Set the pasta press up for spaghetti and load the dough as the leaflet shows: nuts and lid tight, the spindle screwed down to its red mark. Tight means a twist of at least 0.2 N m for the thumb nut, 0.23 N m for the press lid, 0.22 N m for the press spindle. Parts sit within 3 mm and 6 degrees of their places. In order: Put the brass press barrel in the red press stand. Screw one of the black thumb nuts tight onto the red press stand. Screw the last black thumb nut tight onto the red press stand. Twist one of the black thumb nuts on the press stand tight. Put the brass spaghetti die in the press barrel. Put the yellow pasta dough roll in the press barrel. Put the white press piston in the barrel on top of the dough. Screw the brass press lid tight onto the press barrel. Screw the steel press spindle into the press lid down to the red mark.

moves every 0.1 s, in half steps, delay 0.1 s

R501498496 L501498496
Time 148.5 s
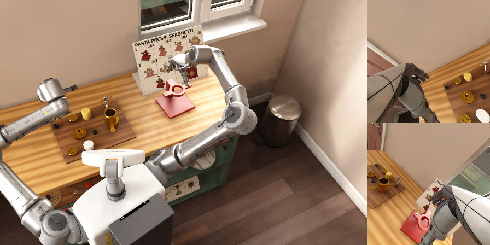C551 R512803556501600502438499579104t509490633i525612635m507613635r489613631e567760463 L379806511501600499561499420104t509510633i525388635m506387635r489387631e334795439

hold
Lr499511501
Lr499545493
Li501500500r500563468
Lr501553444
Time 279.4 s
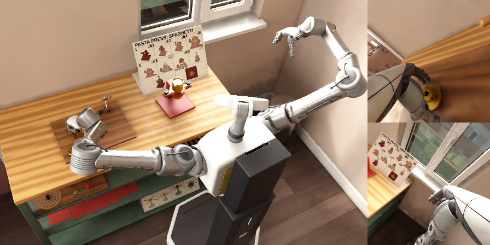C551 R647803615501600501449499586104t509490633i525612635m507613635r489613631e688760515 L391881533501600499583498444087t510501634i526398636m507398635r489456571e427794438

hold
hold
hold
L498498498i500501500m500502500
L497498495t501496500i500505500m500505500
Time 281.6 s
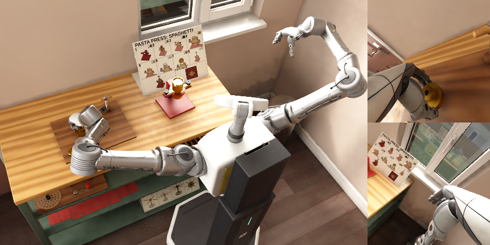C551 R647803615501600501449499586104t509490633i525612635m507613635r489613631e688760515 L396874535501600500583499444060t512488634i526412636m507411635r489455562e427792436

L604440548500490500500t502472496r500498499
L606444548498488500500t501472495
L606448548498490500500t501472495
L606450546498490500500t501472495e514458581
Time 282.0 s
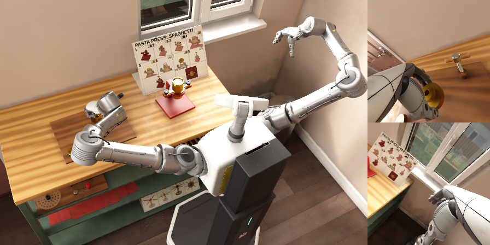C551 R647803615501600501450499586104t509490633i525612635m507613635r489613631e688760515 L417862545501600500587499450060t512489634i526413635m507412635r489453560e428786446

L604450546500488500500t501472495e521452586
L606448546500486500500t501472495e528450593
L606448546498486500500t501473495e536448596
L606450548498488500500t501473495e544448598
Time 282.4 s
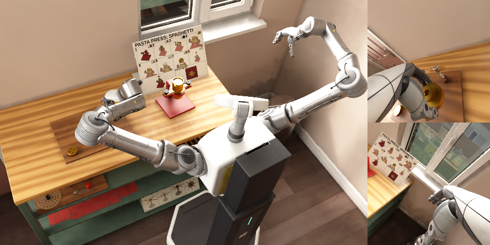C551 R647803615501600501450499586104t509490633i525612635m507613635r489613631e688760515 L439852554500600500591500458060t512488634i526413635m507412635r489453560e432777463

L608452549500488498500t501473496e554448597
L608454549500486498500t501472496e562450596
L608454547500486500500t501472496e569454593
L608456547500488500500t501472496e575458590
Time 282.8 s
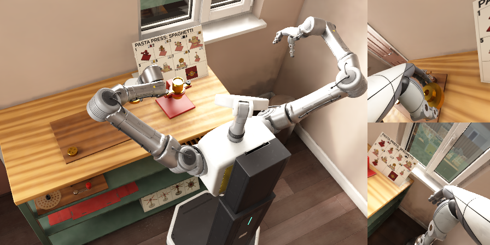C551 R647803615501600501450499586104t509490633i525612635m507613635r489613631e688760515 L461843565501600500595499467060t512488634i526413635m507412635r489453560e443766483

L608458547500488500500t501472496e580462585
L606460546498490500500t501472495e585470582
L604460546498490498500t501472495e588476576
L604462548500490498500t501472495e591480570
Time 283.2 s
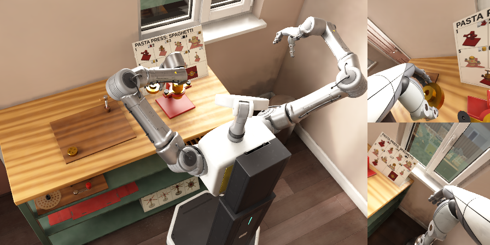C551 R647803615501600501450499586104t509490633i525612635m507613635r489613631e688760515 L487834577501600499597499477060t512488634i526413635m507412635r489453560e464756504

L604466546502490500500t501472495e591486566
L597474541t501472495e586494560
L583484537500498500500t501473495e573500550
L553500522t501473496
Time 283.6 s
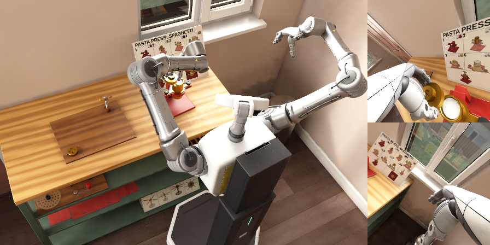C551 R647803615501600501450499586104t509490633i525612635m507613635r489613631e688760515 L507828586500600500598500483060t512488634i526413635m507412635r489453560e479754514

L523514508t501473496
L504514499t501472496
Lt501472496
Lt501472496
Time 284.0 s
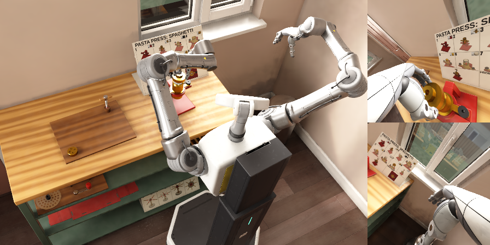C551 R647803615501600501449499586104t509490633i525612635m507613635r489613631e688759515 L514830589501600499599499483060t512488634i526413635m507412635r489453560e485756520

Lt501472495
Lt501472495
Lt501472495
Lt501472495
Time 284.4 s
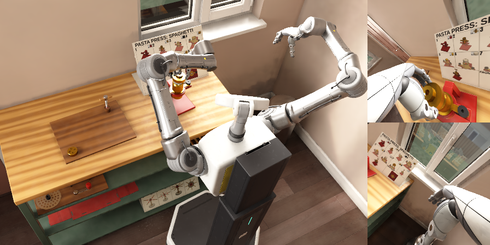C551 R647803615501600501449499586104t509490633i525612635m507613635r489613631e688759515 L514830589501600500599499483060t512488634i526413635m507412635r489453560e485756520

Lt501473495
L497498495t501473495
L497498493t501473496
Lt501472496
Lt501472496
Lt501472496
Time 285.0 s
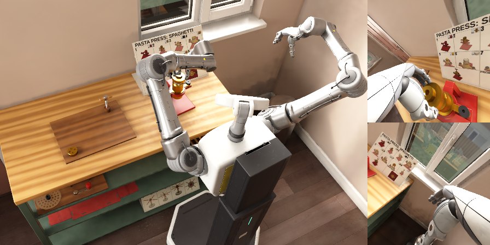C551 R647803615501600501449499586104t509490633i525612635m507613635r489613631e688759515 L514830589501600500599499483060t512488634i526413635m507412635r489453560e485756519

Lt501472495
L498502498t501472495
L496516499t501472495
L496522499t501472495i498513498
L496520499t501473495
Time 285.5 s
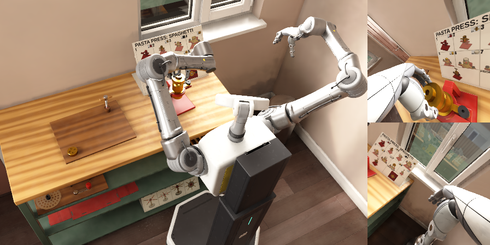C551 R647803615501600501449499586104t509490633i525612635m507613635r489613631e688759515 L513834589501600499599499483060t512488634i526413635m507412635r489453560e484757520

L498512498500514498500t501473496
L499506496500538500500t501472496i498512499m500513498
L498500498502564500500t501472496
L498500498502586500500t501472496m500513497e427512461
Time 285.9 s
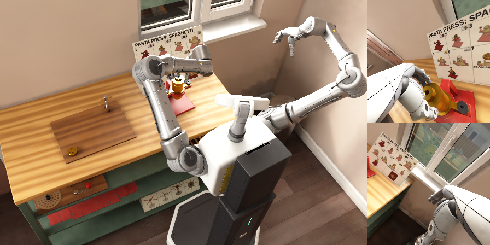C551 R647803615501600501449499586104t509490633i525612635m507613635r489613631e688759515 L513835589501600499594499465060t512489634i526413635m507412636r489453560e481758519

L498500498502600500500t501472496
L498500498502604500500t501472496
L498500498502604500500t501472496e408542450
L498500498502606500500t501472496
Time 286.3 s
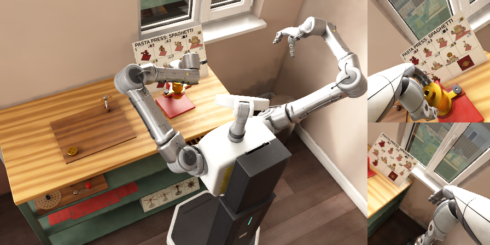C551 R647803615501600501449499586104t509490633i525612635m507613635r489613631e688760515 L514836590500600498547498412060t512489634i526413636m507412636r489453560e463763510

L498500498502606498500t501472496e428546455
L498500500500604498500t501472495
L498500500502602498500t501472496
L498500500503598496500t501472496
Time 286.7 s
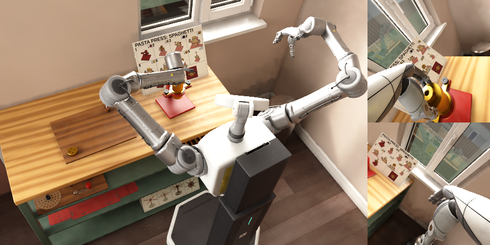C551 R647803615501600501449499586104t509490633i525612635m507613635r489613631e688760515 L515836590498600498464497407060t512489634i526413636m507412635r489453560e447773500

L498500500503598496500t501472496e467578519
L498500502500600498500t501472496
L498500502500604498500t501472496
L500500500500604498500t500472495
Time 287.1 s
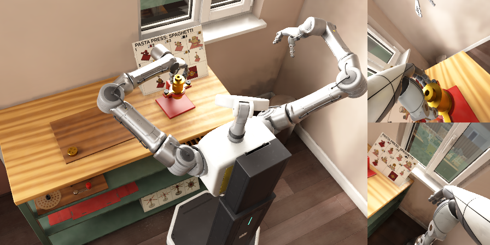C551 R647803615501600501450499586104t509490633i525612635m507613635r489613631e688760515 L515836590498600499411498454060t512489634i526413636m507412635r489453560e443789507

L500500500498606498500t500473496
L500500500498606498500t500472496e554552583
L500500500498606498500t500473496i498513498
L500502500498604498500t500473496e581516581
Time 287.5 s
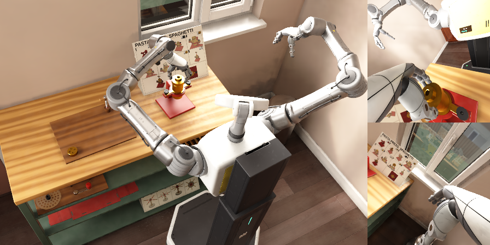C551 R647803615501600501449499586104t509490633i525612635m507613635r489613631e688760515 L515836589498600501402498520060t512488634i526412636m507412636r489453560e449798519

L502502500498598500500t500474496m500514497e583504569
L502500500498582500500t500474496
L502502500498560500500t500474496
L502502500498532500500t500474496e534498519
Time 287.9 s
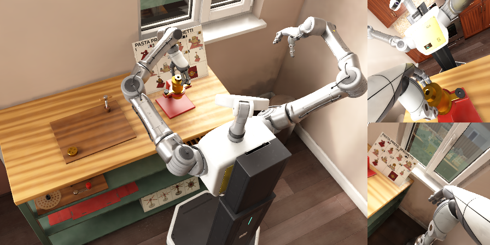C551 R647803615501600501449499586104t509490633i525612635m507613635r489613631e688759515 L515836588500600501434499575060t512487634i526412635m507411636r489453560e463801533

Lt500474496
Lt500474496
Lt500474496
Lt500474496
Lt500474496
Lt500484498i499509499m500509498
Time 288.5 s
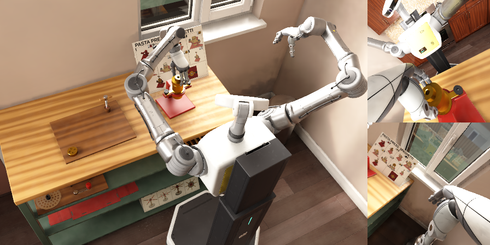C551 R647803615501600501450499586104t509490633i525612635m507613635r489613631e688760515 L515836588499600501441499580060t512487634i526412635m507411635r489453560e467800535

Lt500497500i500501500m500502500
Lt500501500i500499500m500499500
L502500498
Lt500501500i499500500
L501498496500496500500i499500500m500499500
L499498496500482500500t499504500i499497500m500496500
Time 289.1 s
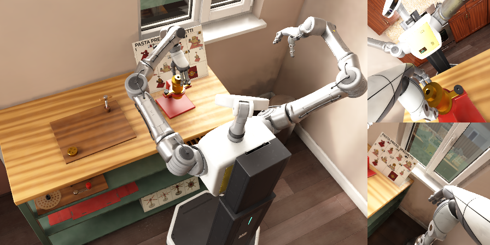C551 R647803615501600501450499586104t509490633i525612635m507613635r489613631e688760515 L516836589500600501440499580064t512490634i526409635m508409636r489453560e467800535

L497498495500458500500t499507500i500492500m500493500r500502504
L495498495500432500500t499508500i500490500m499493500r500501505
L495498495500408500500t499504500i500495500r500501506e428486439
L497498495500392498500r500501506
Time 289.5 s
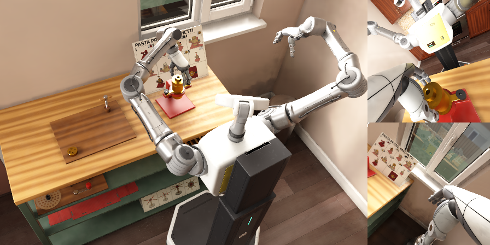C551 R647803615501600501449499586104t509490633i525612635m507613635r489613631e688760515 L515836589498600500415498553080t511497634i526400636m507402636r489454564e457799527

L499496496502386498500
L501496496502386498500i500501500r500502504e439452410
L501496496502386498500
L501498494505388497500
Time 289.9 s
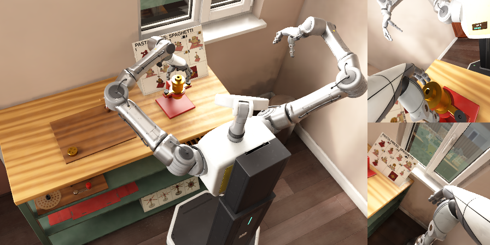C551 R647803615501600501449499586104t509490633i525612635m507613635r489613631e689760515 L515836590497600498404497473080t511497634i526401635m507401636r489456571e444788509

L501498494505398497500e502410434
L501496494504406499500e526402451
L501496496502410500500
L501498496502410498500
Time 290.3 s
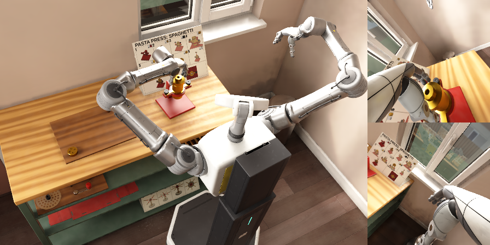C551 R647803615501600501450499586104t509490633i525612635m507613635r489613631e688760515 L514836590499600498440498420080t511497634i526401635m507401636r489457571e446774500

L500500498502404500500
L500500498502396500500e558456529
L500498498504388503500
L500498498501386504500e597450553
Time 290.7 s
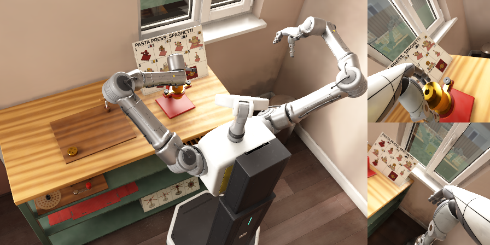C551 R647803615501600501449499586104t509490633i525612635m507613635r489613631e688760515 L514836590501600497506497400080t511497634i526401635m507401636r489457571e455763501

L500496498501386504500
L500498498499384504500e616464560
L498498498499392504500
L501498496499410504500
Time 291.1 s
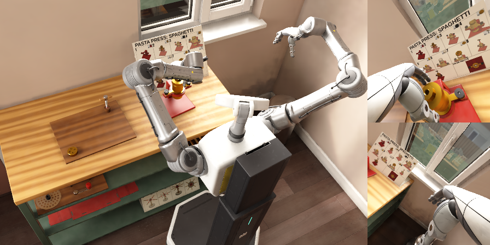C551 R647803615501600501450499586104t509490633i525612635m507613635r489613631e688760515 L513836589502600499584498446080t511497634i526401635m507401636r489457571e480754515

L501498496499434504500
L499496496500466502500
L499496496500490502500
hold
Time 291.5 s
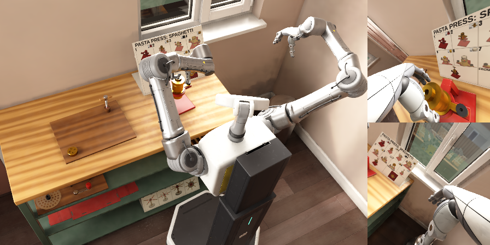C551 R647803615501600501450499586104t509490633i525612635m507613635r489613631e688759515 L513836589502600500598498482080t511497634i526401635m507401636r489457571e488754519

hold
Lt500497500i500502500m500503500
Lt501494500i500506500m500506500
Lt501491500i500509500m500509500
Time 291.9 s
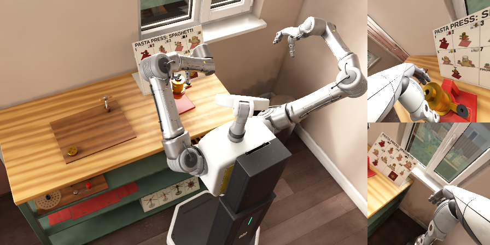C551 R647803615501600501449499586104t509490633i525612635m507613635r489613631e688760515 L513836589501600500598499482079t511497634i526402635m507401636r489457571e488754519

Lt502490500i500510500m500510500
Lt502490500i500510500m500510500
Lt500495500i499500500m500500499
Lt501485499i499504500m500504498r500499497
